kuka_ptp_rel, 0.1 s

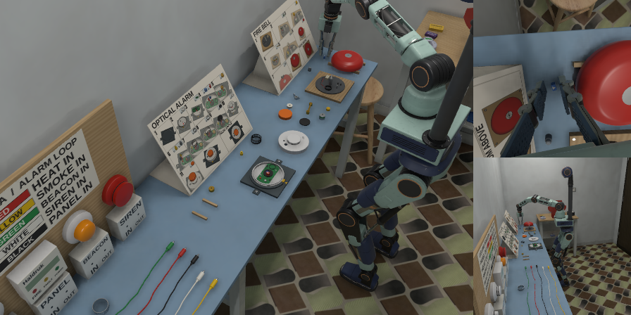R joints 23 71 -23 49 24 64 29, 598 -362 835, 0 0 -100, -95 -32 0, 25. Torso joints 380. Base. Camera -233 1399 2046, 43 -55 -71, -79 -61 -1

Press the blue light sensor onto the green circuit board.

PTP_REL {A1 0.03, A2 0.23, A3 0.06, A4 -0.02, A5 0.03, A6 -0.21, A7 -0.02}
